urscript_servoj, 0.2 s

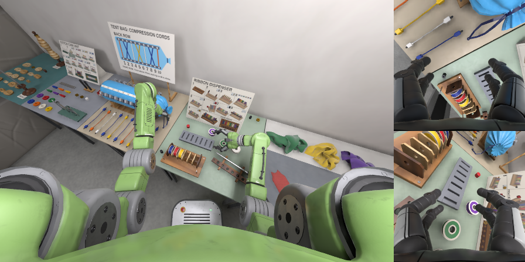R joints 17 -27 51 70 83 -103 3, 489 -120 116, 36 70 -62, 87 -1 49, 68, tips 18 -42 146, 18 42 146, -18 41 146, -18 -42 146. L joints 4 9 47 54 127 135 -108, 585 244 169, 7 5 -100, 60 -80 0, 110, tips 18 63 147, 18 -63 147, -18 -62 147, -18 63 147. Torso joints 808. Base. Head 0 57. Camera 103 0 821, 54 0 -84, 0 -100 0
servoj([0.3022, -0.4651, 0.8855, 1.2264, 1.4533, -1.7942, 0.0470]) # right
rq_move(118) # right
set_thumb([0.018, -0.042, 0.146]) # right
set_index([0.018, 0.042, 0.146]) # right
set_middle([-0.018, 0.041, 0.146]) # right
set_ring([-0.018, -0.042, 0.146]) # right
servoj([0.0674, 0.1652, 0.8284, 0.9400, 2.2081, 2.3600, -1.8880]) # left
rq_move(33) # left
set_thumb([0.018, 0.063, 0.147]) # left
set_index([0.018, -0.063, 0.147]) # left
set_middle([-0.018, -0.062, 0.147]) # left
set_ring([-0.018, 0.063, 0.147]) # left
set_torso([0.808])
set_base([0.000, 0.000, 0.0000])
set_head([0.0015, 0.9987])

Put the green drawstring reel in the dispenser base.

servoj([0.3388, -0.4758, 0.8954, 1.2084, 1.4704, -1.7681, 0.1400]) # right
rq_move(115) # right
set_middle([-0.018, 0.043, 0.146]) # right
rq_move(32) # left
set_base([0.000, 0.000, -0.0001])
set_head([-0.0011, 0.9988])
